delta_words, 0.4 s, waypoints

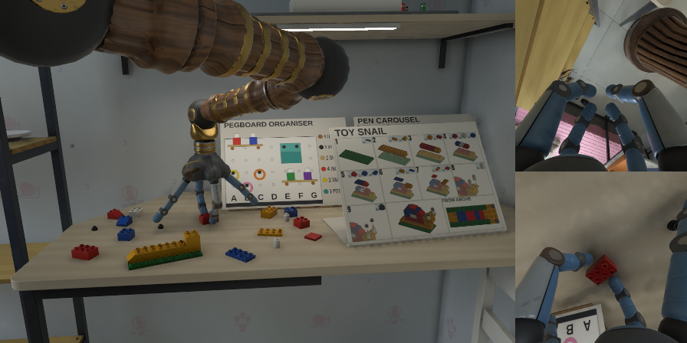R -146 351 991, 0 100 -1, -47 0 88, 46, tips 0 -33 179, 144 0 159, 0 33 179, -145 0 158. L -800 79 756, 0 100 0, 99 0 -17, 30, tips 0 25 178, 25 0 178, 0 -25 178, -25 0 178. Camera 374, 0 23 97, 100 2 0

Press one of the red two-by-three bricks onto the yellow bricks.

R left 1 down 1 cw 1 close 13t500508500i502500498m500492500r500500500 L right 0 open 1i500500500m500500500r500500500
